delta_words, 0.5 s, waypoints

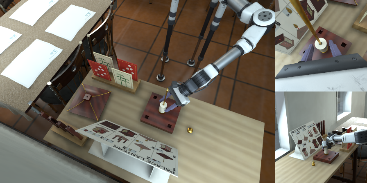R 118 817 369, -67 70 -26, -36 0 93, 52. Base. Camera 929, -2 88 48, 100 3 0

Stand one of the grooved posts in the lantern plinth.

R right 55 up 105 away 21 tipaway 8 tipright 20
